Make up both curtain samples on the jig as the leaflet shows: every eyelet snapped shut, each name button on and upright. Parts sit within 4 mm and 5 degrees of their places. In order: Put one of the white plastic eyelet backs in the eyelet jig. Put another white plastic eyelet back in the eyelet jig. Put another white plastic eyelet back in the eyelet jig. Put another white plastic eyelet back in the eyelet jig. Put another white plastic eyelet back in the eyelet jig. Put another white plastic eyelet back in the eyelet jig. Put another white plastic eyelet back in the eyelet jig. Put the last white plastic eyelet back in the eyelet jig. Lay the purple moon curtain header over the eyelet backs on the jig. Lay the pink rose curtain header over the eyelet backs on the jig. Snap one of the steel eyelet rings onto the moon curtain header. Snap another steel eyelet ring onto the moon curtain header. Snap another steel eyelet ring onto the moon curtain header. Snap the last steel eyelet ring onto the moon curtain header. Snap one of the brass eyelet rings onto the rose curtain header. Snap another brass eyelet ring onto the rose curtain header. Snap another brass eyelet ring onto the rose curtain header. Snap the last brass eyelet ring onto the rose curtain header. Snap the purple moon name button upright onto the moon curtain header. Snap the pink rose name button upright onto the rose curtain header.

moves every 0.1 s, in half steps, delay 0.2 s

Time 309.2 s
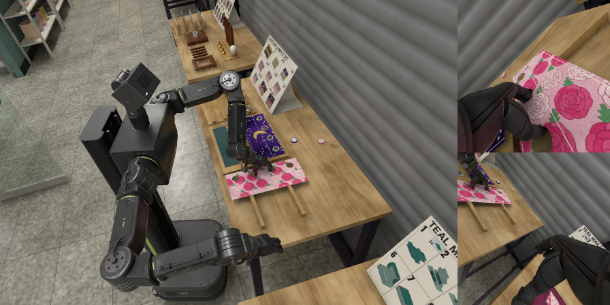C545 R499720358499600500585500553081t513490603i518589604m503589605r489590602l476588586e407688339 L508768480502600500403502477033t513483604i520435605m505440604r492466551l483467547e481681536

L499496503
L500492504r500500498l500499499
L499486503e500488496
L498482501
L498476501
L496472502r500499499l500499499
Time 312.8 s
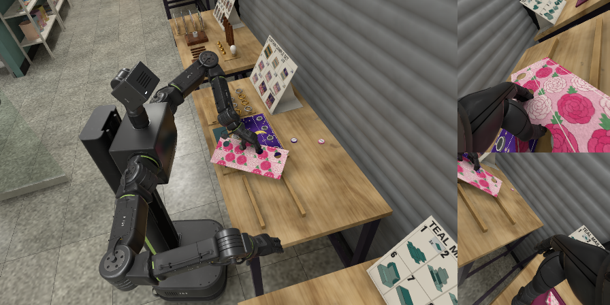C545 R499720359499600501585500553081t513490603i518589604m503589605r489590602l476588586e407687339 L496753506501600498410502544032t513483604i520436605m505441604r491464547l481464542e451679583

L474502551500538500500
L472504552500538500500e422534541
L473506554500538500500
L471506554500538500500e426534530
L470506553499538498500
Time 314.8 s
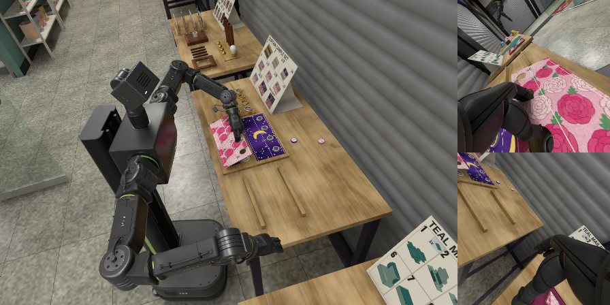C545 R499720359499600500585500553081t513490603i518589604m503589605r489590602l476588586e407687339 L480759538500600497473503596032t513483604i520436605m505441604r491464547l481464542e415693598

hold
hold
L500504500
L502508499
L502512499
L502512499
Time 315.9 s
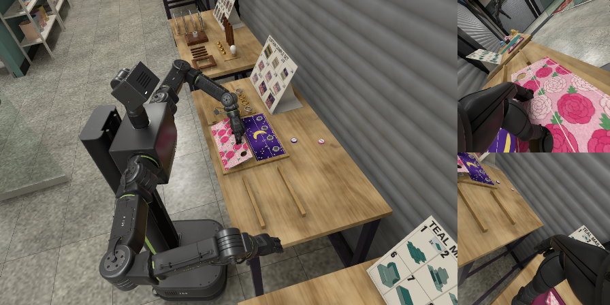C545 R499720359499600500585500553081t513490603i518589604m503589605r489590602l476588586e407688339 L480763538500600498473502596032t513483604i520436605m505441604r491464547l481464542e417693597

hold
Lt501496500i499505500
Lt500499500i500502500
L500500500500502500500t500501500i500499500m500499500
Lt500501500i500499500m500498500
L502500499t500501500i500499500m500497500
Lt500502500i500498500m500497500
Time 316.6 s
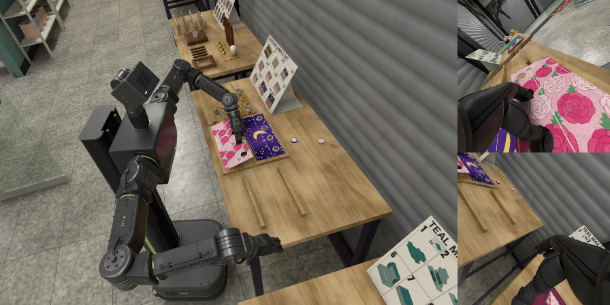C545 R499720359499600500585500553081t513490603i518589604m503589605r489590602l476588586e407688339 L481763538500600498473502596035t512485604i520434606m506440604r491464547l481464542e418693597

L500498500t500505500i500494500m500493500r500501501l500501501
Lt500510500i500489500m500489501r500500503l500501502
Lt501512500i500489499r500501504l501502504
Lt500512500i500496500l501502504
Lt500513500i500502500m500498500r500502504l501501504
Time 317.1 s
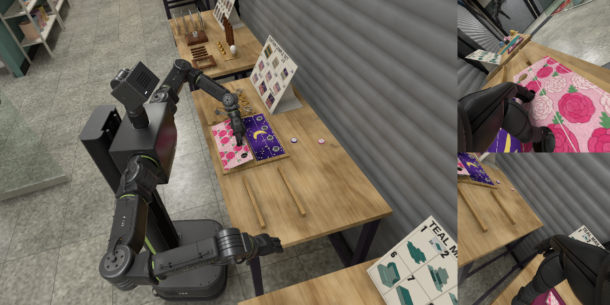C545 R499720359499600500585500553081t513490603i518589604m503589605r489590602l476588586e407687339 L481763537500600498474502596048t513488604i520426606m506430605r492464549l481465544e418692597

Lt500505500r500501504l500500503
Lt500498500r500501503
Lt500495500i500501500r500500502l500500502
L496492500
L496488500
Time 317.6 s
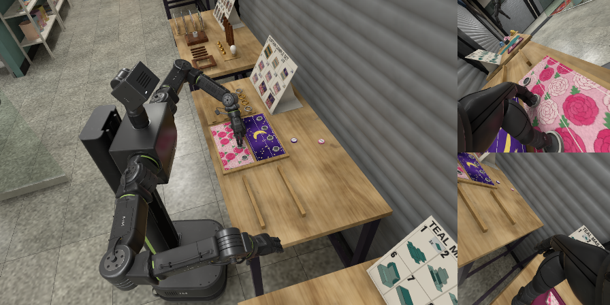C545 R499720359499600500585500553081t513490603i518589604m503589605r489590602l476588586e407688339 L481763538500600498473502596059t513497604i520426605m506427605r492466555l482467549e418692597

L496488500
hold
hold
hold
hold
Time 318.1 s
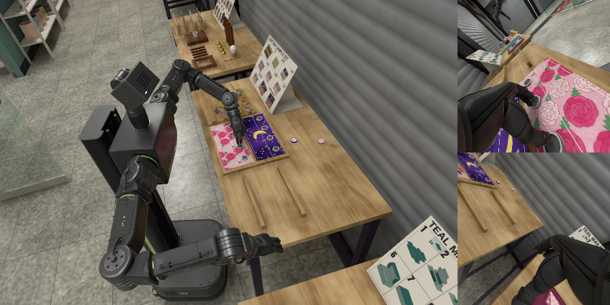C545 R499720359499600500585500553081t513490603i518589604m503589605r489590602l476588586e407688339 L481762538500600498473502596057t513495604i520426605m506427605r492466555l482467550e417692597

hold
L497500499
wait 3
Lt500494500i500506500m500506500
Lt500488500i500511500m500511500
Lt500488500i500512500m500512500
Lt500489500i500512500m500512500
Lt500490500i500510500m500505500
Lt500492500i500505500m500505500
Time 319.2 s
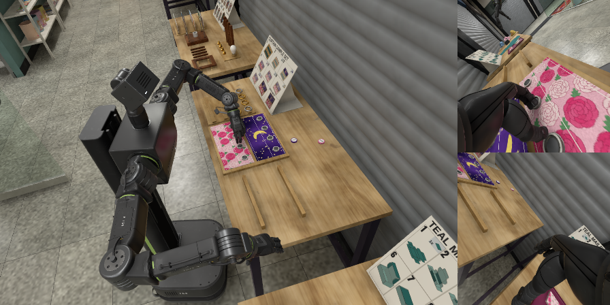C545 R499720359499600500585500553081t513490603i518589604m503589605r489590602l476588586e407688339 L481762537500600498473502596037t513486604i520436605m506437605r492466555l482467550e417692597

Lt500497500i500503500m500504500
Li500502500m500502500
Lt501490497i499507498m499505498r500500499l500500499
Lt500498499i500502499m500502499r500501500l501500500
Lt500490497i499505498m500506498r500500499l500500499
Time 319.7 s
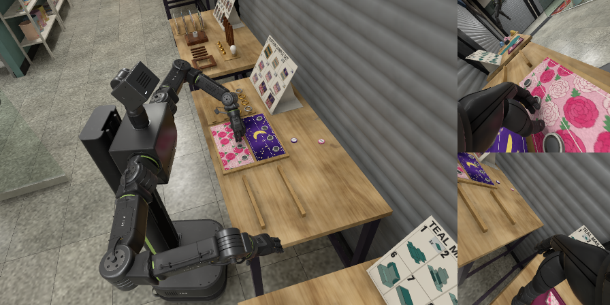C545 R499720359499600500585500553081t513490603i518589604m503589605r489590602l476588586e407688339 L481762537500600498473502596019t513476604i520446606m506445605r492466555l482467550e417692597

Lt499504501i501497501m500499501r500500501l500500501
Lt500498500i500501500m500501500r500499500l500500499
L498502501t499506502i501496501m500497501r500500501l500500501
L498504501
L498508501t500504501m500498501
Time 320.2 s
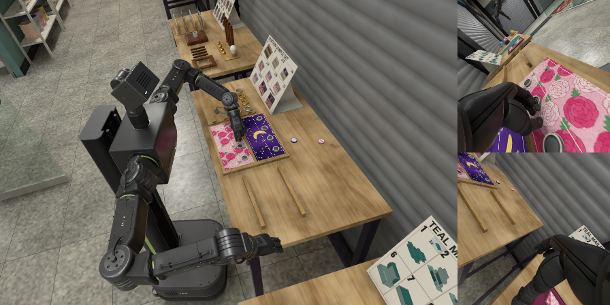C545 R499720359499600500585500553081t513490603i518589604m503589605r489590602l476588586e407688339 L481762537500600498473502596009t513471603i520449604m505449604r492466555l482467550e417692597

L497508499
L496508500
L496508502
L498508501
hold
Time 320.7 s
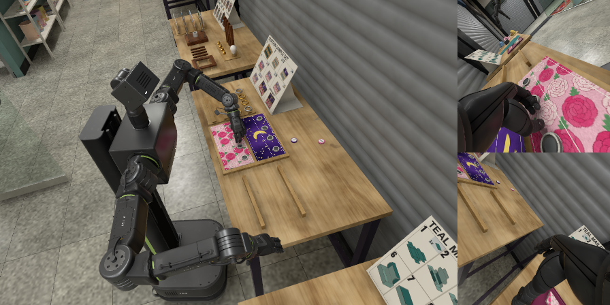C545 R499720359499600500585500553081t513490603i518589604m503589605r489590602l476588586e407688339 L480764537500600498474502596016t513475604i520446605m505446605r492466556l482467551e418692597

L500506500
hold
hold
hold
L498486501
L498472505
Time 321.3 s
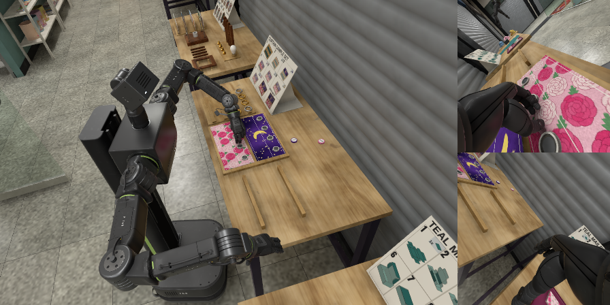C545 R499720359500600500585500553081t513490603i518589604m503589605r489590602l476588586e407687339 L481765537500600498473502596016t513475604i520446605m505446605r492466556l482467551e419692597

L503460519500490500500
L504462536500480500500
L511474555500470500500
L516486568500462500500
L517496576500458500500
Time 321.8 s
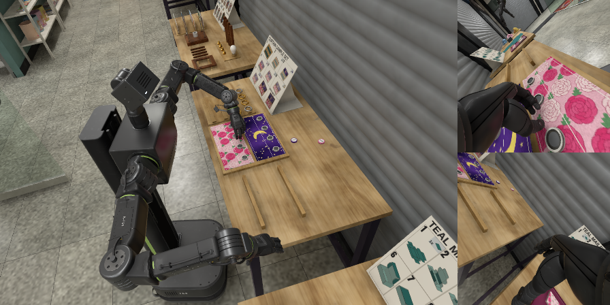C545 R499720359499600500585500553081t513490603i518589604m503589605r489590602l476588586e407688339 L481759541500600498468502595017t513475604i520446605m505446605r492466556l482467551e415693598

L517500581500456500500
L517500581500456500500
L517500581500456500500
L519500580502456499500
L519502580502454499500
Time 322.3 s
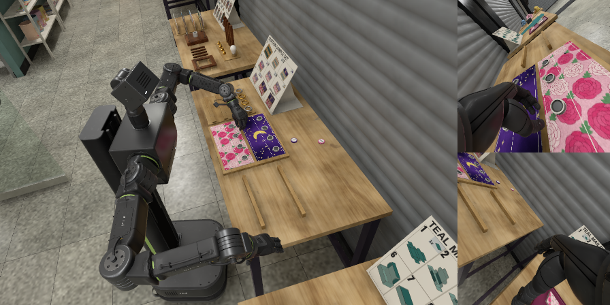C545 R499720359499600500585500553081t513490603i518589604m503589605r489590602l476588586e407687339 L485758556501600497442503581017t513475604i520446605m505446605r492466556l482467551e405695598

L519500580502454499500
L519500580500456500500
L519498580500456500500
L518500578502456499500
L518498578502456499500
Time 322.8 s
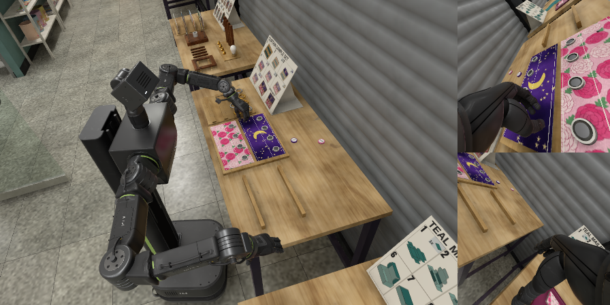C545 R499720359499600500585500553081t513490603i518589604m503589605r489590602l476588586e407687339 L490759572501600498419502559017t513475604i520446605m505446605r492466556l482467551e401696598

L516500577502456499500
L517500579502454499500
L517500579502454499500
L518498578502454499500
L518500578502456499500
